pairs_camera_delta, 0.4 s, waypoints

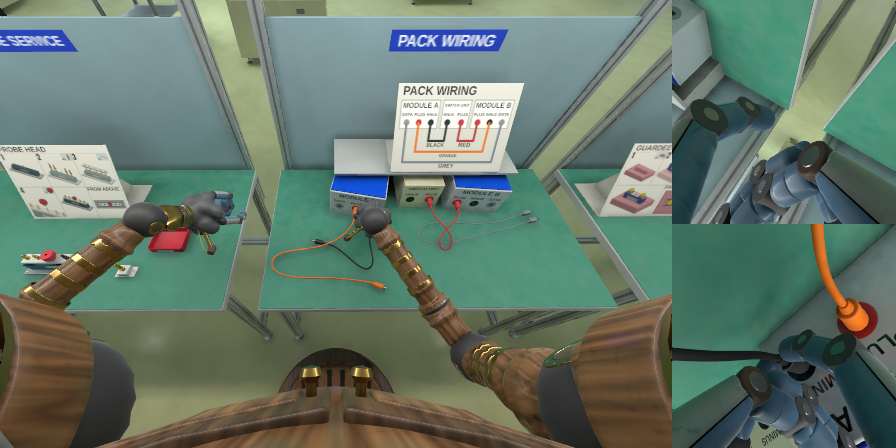R 143 -24 998, 12 -6 99, 15 -99 -8, 0, tips 0 35 115, 12 -5 178, 0 -8 139, -12 -5 178. L -338 -46 840, 36 -13 93, -35 90 26, 0, tips 0 -35 114, 25 0 179, 0 8 139, -25 0 179. Base. Head 0 56. Camera 878, 0 -56 -83

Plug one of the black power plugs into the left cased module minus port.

R: position x=+0 y=-1 z=+0 rotation rx=+0.1 ry=-0.1 rz=+0.0 thumb thumb_x=+0 thumb_y=-1 thumb_z=+6 index index_x=+12 index_y=+0 index_z=+0 middle middle_x=+0 middle_y=-8 middle_z=-12 ring ring_x=-11 ring_y=+0 ring_z=+0 | L: position x=+0 y=+0 z=+0 thumb thumb_x=+0 thumb_y=+1 thumb_z=+6 index index_x=-1 index_y=+0 index_z=+0 middle middle_x=+0 middle_y=+7 middle_z=-12 ring ring_x=-1 ring_y=+0 ring_z=+0 | base forward=+0 left=+0 turn_left=+0.0
